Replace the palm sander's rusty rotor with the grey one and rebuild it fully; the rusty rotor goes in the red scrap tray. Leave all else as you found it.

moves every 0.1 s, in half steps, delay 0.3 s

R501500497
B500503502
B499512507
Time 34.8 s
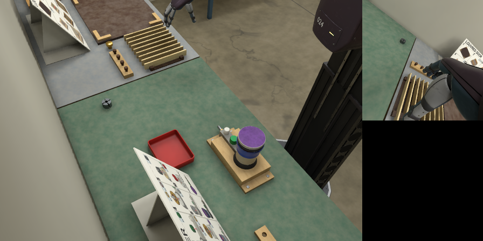C551 R501663498500600500403500475081t513490603i518589604m503589605r489590602l476588586e569610553

B497525513
R503496491 B495537520
B493547525
B492556530
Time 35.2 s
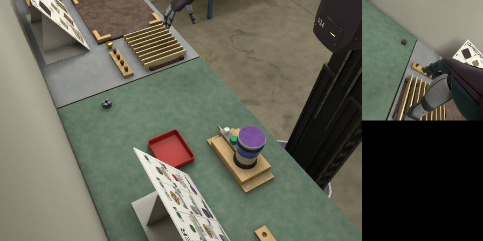C551 R501663491500600499404500474081t513490603i518589604m503589605r489590602l476588586e569610546

B491562533
B491566536
B491567536
B491565535
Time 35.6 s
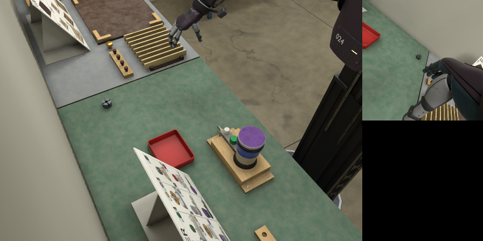C551 R507663463500600500406500467081t513490603i518589604m503589605r489590602l476588586e569610528

B491560532
B492554529
B494545525
B496535519
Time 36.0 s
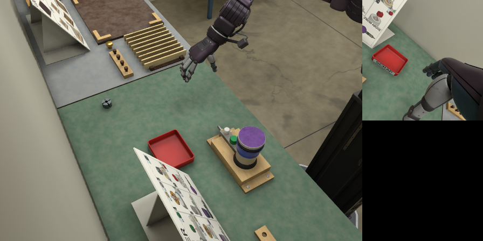C551 R517663423500600500410500457081t513490603i518589604m503589605r489590602l476588586e573610495

B498522512
B499511506
hold
hold
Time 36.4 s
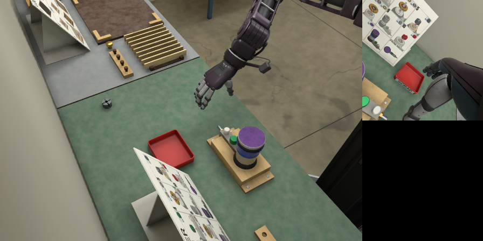C551 R527662399500600500412500452081t513490603i518589604m503589605r489590602l476588586e578610472

hold
hold
hold
hold
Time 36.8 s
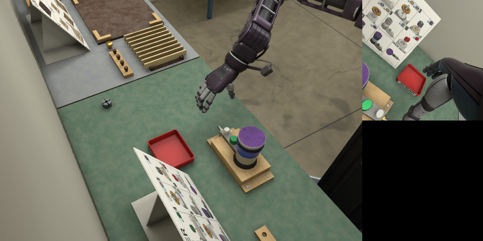C551 R527663398500600500413500451081t513490603i518589604m503589605r489590602l476588586e578610469

R501500502r500495501l500499500
R501500502i501500500m501500500r500472498l501485506
Ri502500500m502500500r501448478l504459500
Rr502454460l506448478
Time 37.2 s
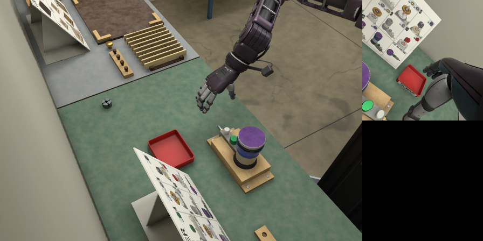C551 R527663398500600500413500451081t513490603i518589604m503589605r489589602l476587586e578610469

Rr501476459l504464462
Rr501494478
Rl500500485
Rr500500498l500500496
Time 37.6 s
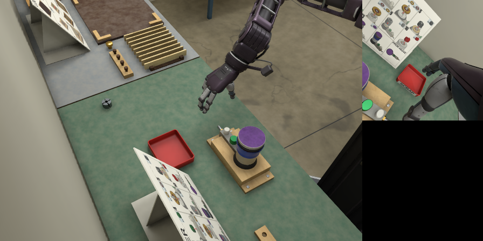C551 R527663398500600500413500451081t513490603i520589604m505589605r491535572l482537576e578610469

Rr500501496l501500496
R506500494497502497500
R513498483489504491500r500500498
R522496470480508483500
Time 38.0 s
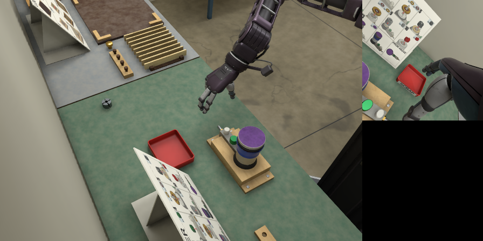C551 R527663398500600500413500451081t513489603i520589604m505589605r492534558l482533553e578610469

R533494458469514476500
R542490449462520466500e498496501
R549482438452524456500e497494499
R553470430447528448500e495492497
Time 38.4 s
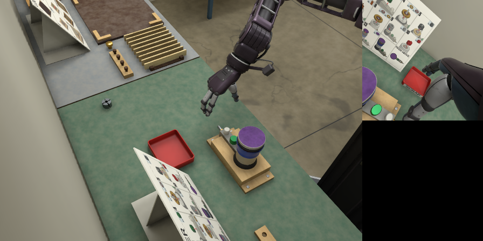C551 R530662394507599491411502454081t513489603i520589604m505589605r492534556l482533550e578610469

R557460423442534437500e496494499
R558446420438542425500e495494497
R555434422435548414500e495494497
R547422424433552404500
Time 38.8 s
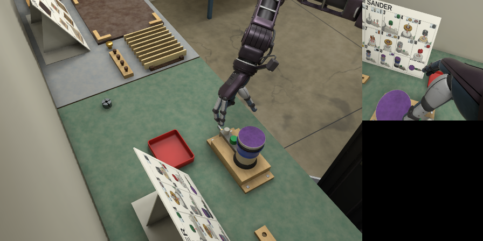C551 R540658381531585458407517467081t513489603i520589604m505589605r492534556l482533550e578609468

R534414430434556391500
R518410439437560382500
R499410452440562372500
R482418464442562365500
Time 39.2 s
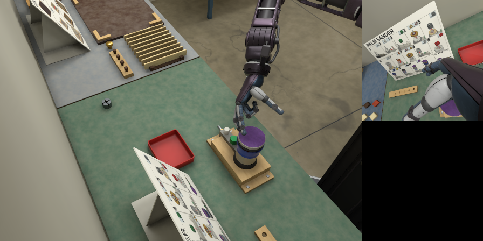C551 R550643365546534418421558479081t513489603i520589604m505589605r492534556l482533550e577608467

R467430475446564358500
R456448487449564353500
R451470497452566350500
R449496506454566349500e495462491
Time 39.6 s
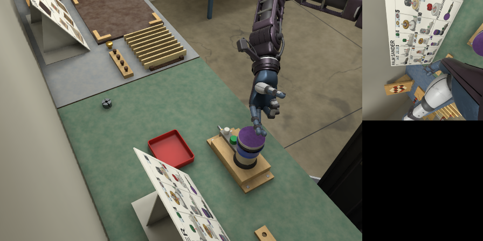C551 R546623356498466406489594466081t513489603i520589604m505589605r492534556l482533550e576609466

R452516515458566350500e496478493
R459540524461568346500e499488496
R474554529464570350500e499484496
R491568532468570359500e499490496
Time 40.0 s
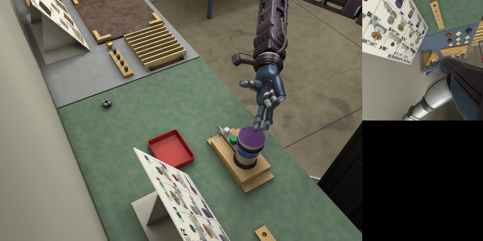C551 R535620357437471428543565437081t513489603i520589604m505589605r492534556l482533550e575603464

R506566532474570372500e498484494
R521570533478568379500e499486496
R533566531482566390500e499490498
R541560531487564399500e499488498
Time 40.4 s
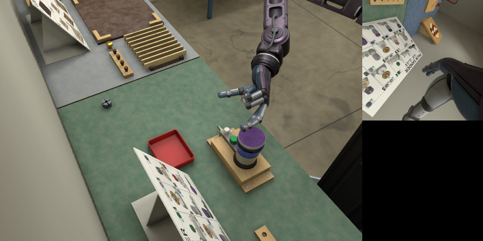C551 R530633364414536465538501407081t513489603i520589604m505589605r492534556l482533550e574601463

R545554530493560412500e499488496
R546542527496554423500e501486496
R547536523500550433500
R544526519501542445500
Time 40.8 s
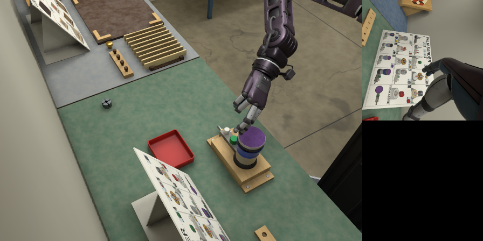C551 R537647371449585489487479403081t513489603i520589604m505589605r492534556l482533550e574599462

R537520516503534457500
R529514512502526468500
R519508507502516479500
R511504503501508489500
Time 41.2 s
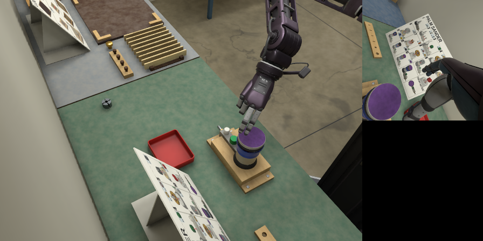C551 R547654377490600499448494415081t513489603i520589604m505589605r492534556l482533550e574597462

hold
hold
hold
hold
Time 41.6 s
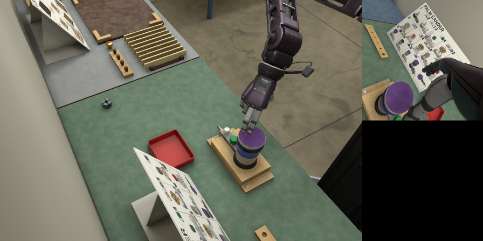C551 R550656378500600500442500419081t513489603i520589604m505589605r492534556l482533550e574597462

hold
R503498497
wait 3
R503500497500516500500
R503500497502530499500
R501500497500540500500
R501498496501542502500
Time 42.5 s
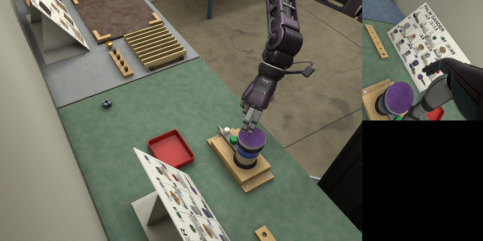C551 R550655378500600500441500419081t513489603i520589604m505589605r492534556l482533550e574597462

R501500497501542502500
R501500497500542500500
R501500497500542500500
R501500497500540500500
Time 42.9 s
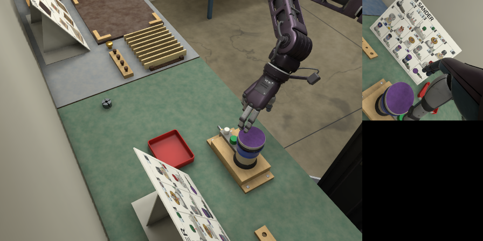C551 R550656377500600500423500437081t513489603i520589604m505589605r492534556l482533550e572597459

R503500497501540502500e483486468
R503500497500542500500
R503502497502542499500e483476455
R501502497502542499500e485474454
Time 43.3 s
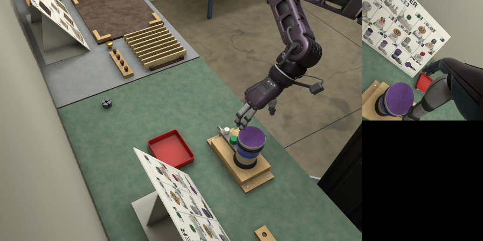C551 R550656377500600500407500463081t513489603i520589604m505589605r492534556l482533550e568595452

R501502497501540502500e489466451
R501504497500540500500e492460450
R501516497500534500500e494466447
R501532497502528499500e490482451
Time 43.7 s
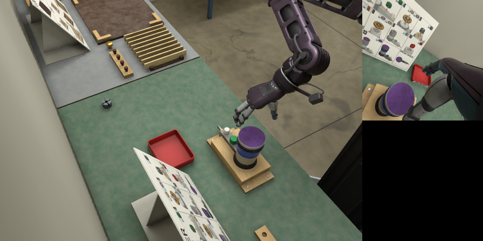C551 R550656377500600500401500487081t513489603i520589604m505589605r492534556l482533550e566592446

R501558497502516499500e486508456
R502576499e484528463
R502558499
R504526499
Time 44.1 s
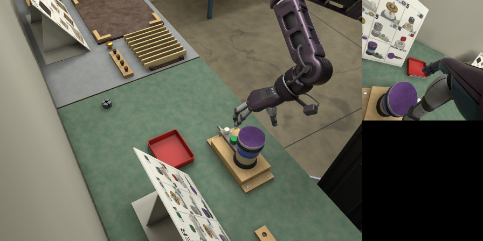C551 R550660377501600500400501508081t513489603i520589604m505589605r492534556l482533550e564586436

R504502499
hold
hold
hold
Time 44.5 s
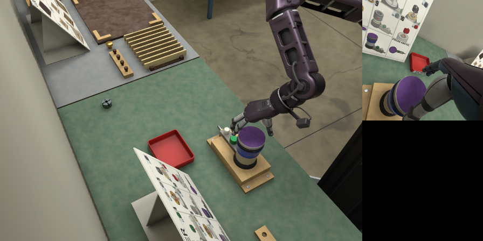C551 R550670377501600500400501510081t513489603i520589604m505589605r492534556l482533550e562590431

R501514497499502503500
R503528497
R503532497
R503524497
hold
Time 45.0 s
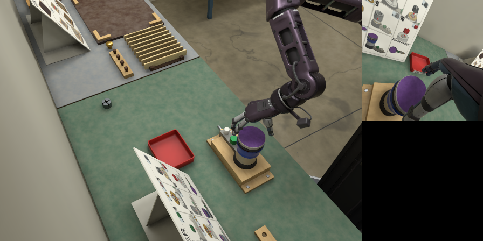C551 R550670377501600500400501510081t513489603i520589604m505589605r492534556l482533550e562590431

hold
R502500499
Rt500505501i500494501m500495500
Ri500492501
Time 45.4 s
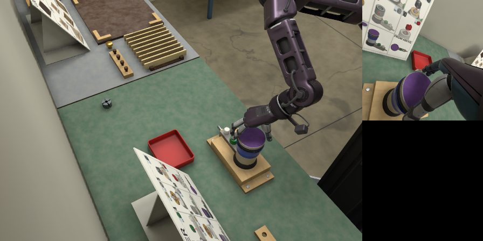C551 R550675376500600500401500510081t513489603i520589604m505589605r492534556l482533550e561594429

Rt500505501m500495500
Rt500506500i500495500m500495500
Rt500501500i500495500m500495500
Ri500499500m500495500
Rm500495500
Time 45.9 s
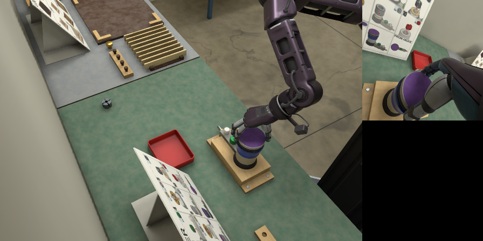C551 R550676376500600500401500510077t513494604i520581605m505585605r492534556l482533550e560594429

Rt500508501i500497500m500498500
Rt500520502i500491501m500494500r500500498l500500498
Rt501530501i499486501m500488500
Rt501532500i499484501m500486499r500500497
Rl501500498
Rm500485498r500500498
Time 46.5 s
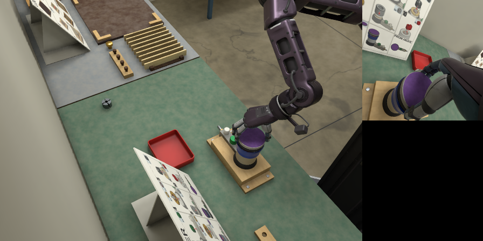C551 R550676376500600500401500510070t513497604i520579605m505580605r492534554l482533549e561594429

R502498499r500500498l501500498
R502496499i498484500m500485499r500500498l500500498
R502494499
R502492499t502530499r500500498l500500498
R501490497
R503488497
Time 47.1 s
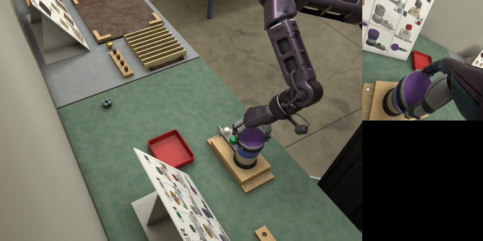C551 R550676376500600500401500510069t513497605i520579606m505580605r492533551l483533546e561594429

R503488497r500501499l500501499
R504486501
R503476501
R502474499e506480504
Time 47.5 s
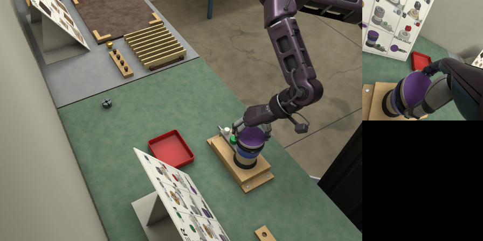C551 R550674376500600500401500510069t513497605i520579605m505580605r492533549l482533544e561594429

Rt501530499r500501499l500501499
R504494499
hold
hold
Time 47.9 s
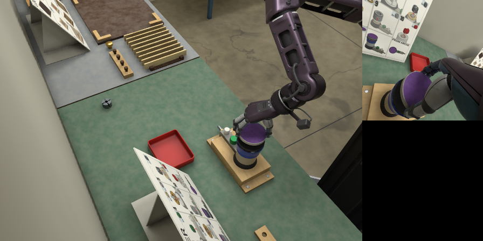C551 R550670376500600500401500510069t513497605i520579605m505580605r492534548l482534543e561591430

Rt500530499r499501499
hold
R490500520t500527500i499485500m500487499
R469498560500498500500t500525500i499487500m500488499
R453498595500496500500t501523500
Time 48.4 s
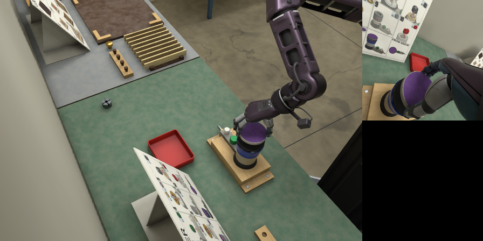C551 R550670377500600500401500510069t513497605i520579605m505580605r492536547l482535543e562590430

R446498612i499488500m500489499e548532638
R446500614500496500500t500522501i499488501e561554638
R447500609501496502500i499489501e572570632
R446504608501494502500t501521501m500490500e573568611
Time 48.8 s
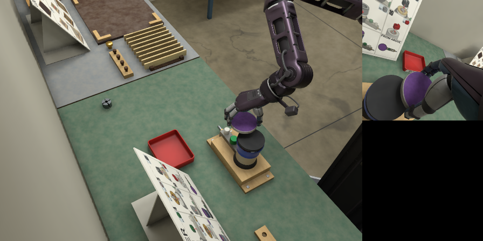C551 R543670389500600500400500509070t513497604i520579605m505580605r491536547l482535543e565592443

R446514608e570556589
R450534600500496500500e556542562
R460558580500496500500e536532533
R473576553m501490499
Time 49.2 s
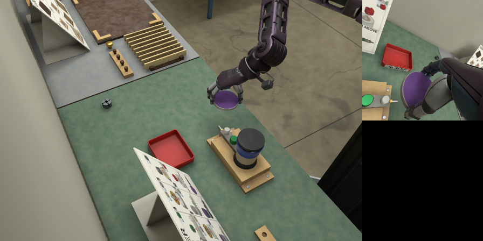C551 R533670410500600499400500506070t513497604i520579605m505580605r491536547l482535543e577603467

R484590530503496501500
R494598513
R499602503500498500500e473530469
R501602497
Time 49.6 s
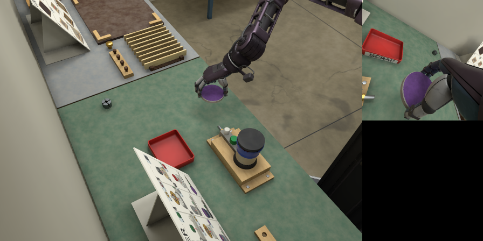C551 R525682424500600499400500504070t513497604i520579605m505580605r491536547l482535543e584609475

R504598499500498500500
R503582497
R503558497
R501530497
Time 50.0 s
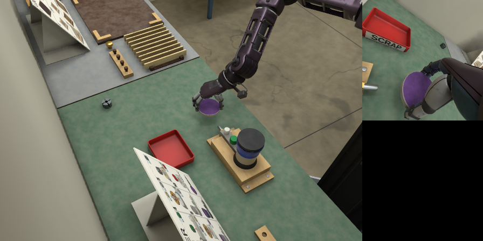C551 R525702426501600500400501502070t513497604i520579605m506580605r491536547l482535543e579614469

hold
R502502499
hold
hold
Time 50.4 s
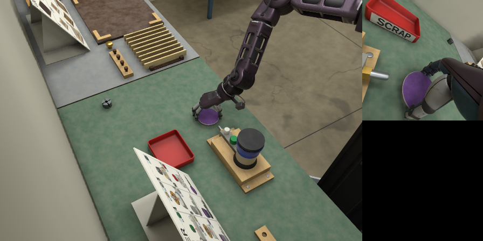C551 R525712425500600500400500501070t513497604i520579605m506580605r491536547l482535543e576620464

Rt500510501i499495500m500495500
Rt500501500i500500501m500500501
Rt500498500i500502500m500502500
Rt500496500i500504500m500505500
Rt500496500i500505500m500508500r500500501l500500501
Rt500497499i500506499m500509500r500497503l500498504
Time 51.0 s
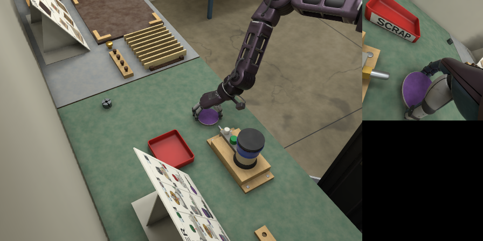C551 R525712425500600500400500501072t513495604i520579605m506580605r491536547l482535543e576620464

Rt499500500m500509500r500498505l500499503
Rt500501501i499501500m500507500r500499503l501498503
R500478500500504500500t500499500i500505499m500509500r500500502l501499504
R500438500500510500500r500501503
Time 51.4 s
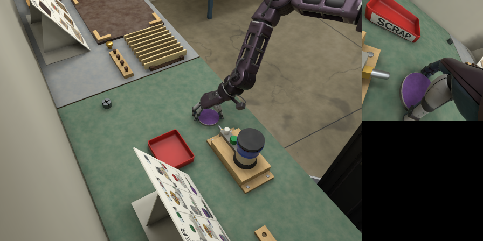C551 R525712425500600500400500501081t513491604i521586605m506584605r491535548l482534544e576620464

R499400498500514500500m500502500
R503384497499516498500m500496500r500500503
R503382497499516498500l500500501
R501382497500516500500
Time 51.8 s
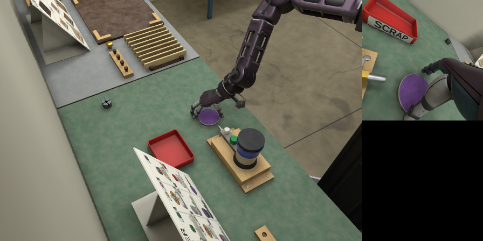C551 R524705426500600500400500505081t513490603i520587605m506594605r491534553l482532549e578616468

R505388490500518500500
R515396474502522499500
R523416455502524499500
R528450443502522499500
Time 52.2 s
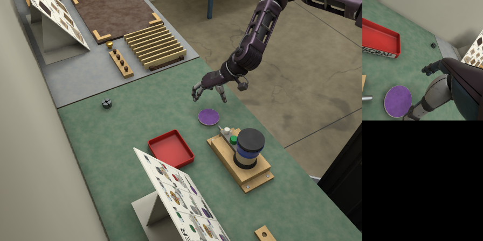C551 R525686425500600500401500515081t513490603i520588605m506590605r491534555l482532550e582612473

R532476435499520498500
R534490430499520498500e449456439
R541494418499524498500e434396397
R547492409503528501500e430374361
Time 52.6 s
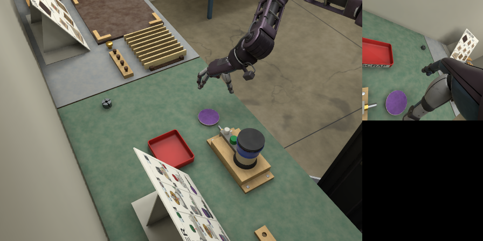C551 R528670419500600500404500529081t513490603i520588605m506590605r491534555l482532550e581609471

R551494404503532501500e442394344
R554498399502530499500e457428339
R556500398500530500500e472448341
R553504403500528500500e487464349
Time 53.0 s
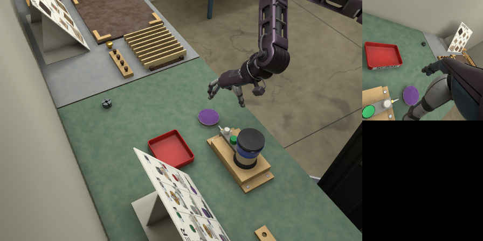C551 R537668402500600500411500545081t513490603i520588605m506590605r491534555l482532550e566590446

R547518416499524498500e498478364
R536526434499518498500e504490389
R521520462e505498436
R510508486500504500500
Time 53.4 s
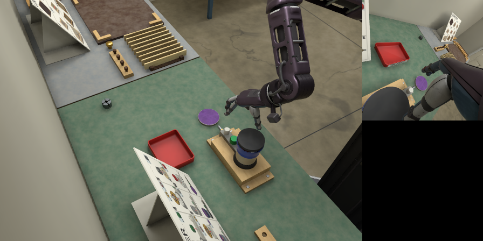C551 R546669383500600500421500562081t513490603i520588605m506590605r491534555l482532550e563582416

R504500499
hold
R502498499
hold
